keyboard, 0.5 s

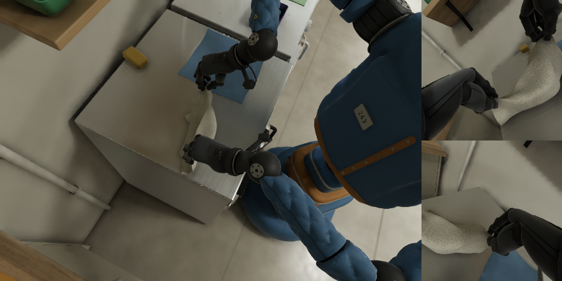R 54 642 452, -2 100 0, -97 -2 25, 0, tips 18 46 120, 25 63 125, 6 61 124, -13 55 121. L 22 662 244, -29 94 15, 87 33 -38, 0, tips 15 -37 125, 24 -54 126, 6 -53 126, -13 -48 121. Camera 1618, 9 92 39, 100 -9 0

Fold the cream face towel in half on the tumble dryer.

R> a36 r85 w24 e5 l1 L> a66 r41 w34 i2 q3 j5
